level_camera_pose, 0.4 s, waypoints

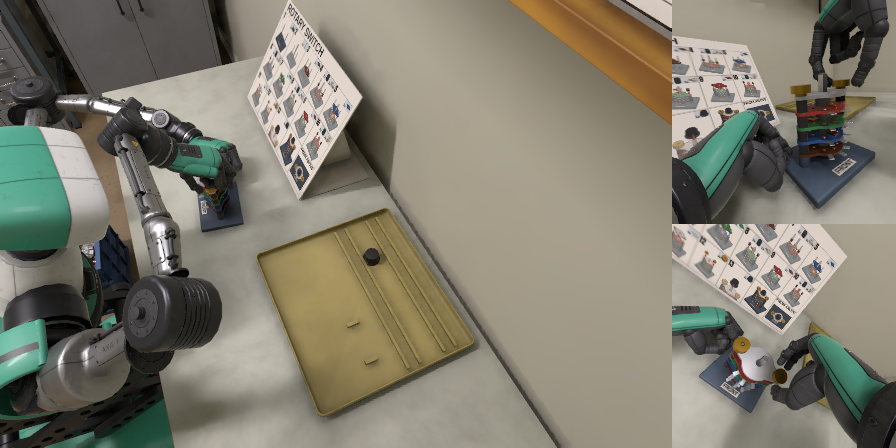R -247 677 572, 0 100 0, 92 0 38, 31, tips 15 24 124, 23 70 125, 6 70 125, -10 40 66, -21 39 59. L -239 783 667, 39 67 -64, -86 50 0, 0, tips 21 -44 80, 17 -47 124, 6 -43 74, -10 -40 67, -22 -39 60. Base. Camera 806, 2 82 58, 100 -2 0
R438669393500600500592500538031t500500500i500500500m500500500r500500500l500500500 L440696417539567436414550500000t500500500i500500500m500500500r500500500l500500500 B500500500

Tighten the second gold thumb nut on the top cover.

R439669393500600500592500538026t500504500i500496500m500497500 L440698417538567436413549500000t500500501i502511495
